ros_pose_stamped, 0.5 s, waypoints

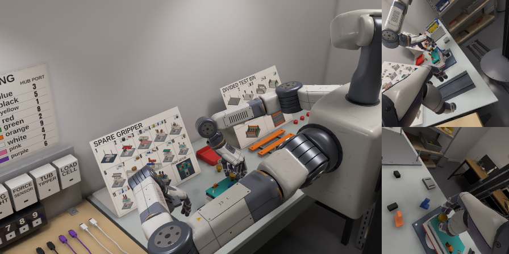R 479 -47 129, 0 0 -100, -87 -48 1, 26, tips 15 26 125, 23 66 125, 7 67 125, -10 40 66, -22 40 59. L 416 297 168, 0 0 -100, -8 100 0, 67, tips 15 -6 124, 24 -88 126, 7 -88 126, -10 -40 66, -22 -39 59. Base. Camera -325 947 1059, 63 -60 -50, -69 -72 0
right_pose: {position: {x: 0.4791, y: -0.0472, z: 0.1288}, orientation: {x: 0.862, y: -0.507, z: -0.001, w: 0.003}}
right_gripper: {position: 0.0261}
right_thumb: {thumb_x: 0.0150, thumb_y: 0.0258, thumb_z: 0.1245}
right_index: {index_x: 0.0233, index_y: 0.0663, index_z: 0.1255}
right_middle: {middle_x: 0.0066, middle_y: 0.0673, middle_z: 0.1250}
right_ring: {ring_x: -0.0100, ring_y: 0.0404, ring_z: 0.0663}
right_little: {little_x: -0.0216, little_y: 0.0396, little_z: 0.0589}
left_pose: {position: {x: 0.4156, y: 0.2969, z: 0.1678}, orientation: {x: -0.042, y: 0.999, z: -0.002, w: 0.001}}
left_gripper: {position: 0.0672}
left_thumb: {thumb_x: 0.0150, thumb_y: -0.0058, thumb_z: 0.1243}
left_index: {index_x: 0.0240, index_y: -0.0879, index_z: 0.1255}
left_middle: {middle_x: 0.0067, middle_y: -0.0881, middle_z: 0.1256}
left_ring: {ring_x: -0.0097, ring_y: -0.0405, ring_z: 0.0657}
left_little: {little_x: -0.0217, little_y: -0.0387, little_z: 0.0593}
base: {forward: 0.0000, left: 0.0000, turn_left: 0.000}

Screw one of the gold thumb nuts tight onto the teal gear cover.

right_pose: {position: {x: 0.4789, y: -0.0471, z: 0.1287}, orientation: {x: 0.862, y: -0.507, z: -0.001, w: 0.003}}
right_gripper: {position: 0.0191}
right_thumb: {thumb_x: 0.0150, thumb_y: 0.0252, thumb_z: 0.1246}
right_index: {index_x: 0.0235, index_y: 0.0619, index_z: 0.1248}
right_middle: {middle_x: 0.0066, middle_y: 0.0583, middle_z: 0.1251}
right_ring: {ring_x: -0.0102, ring_y: 0.0406, ring_z: 0.0663}
right_little: {little_x: -0.0209, little_y: 0.0396, little_z: 0.0585}
left_pose: {position: {x: 0.4155, y: 0.2968, z: 0.1679}, orientation: {x: -0.042, y: 0.999, z: -0.002, w: 0.001}}
left_gripper: {position: 0.0673}
left_thumb: {thumb_x: 0.0151, thumb_y: -0.0059, thumb_z: 0.1244}
left_index: {index_x: 0.0239, index_y: -0.0883, index_z: 0.1255}
left_middle: {middle_x: 0.0066, middle_y: -0.0886, middle_z: 0.1256}
left_ring: {ring_x: -0.0098, ring_y: -0.0405, ring_z: 0.0659}
left_little: {little_x: -0.0215, little_y: -0.0387, little_z: 0.0593}
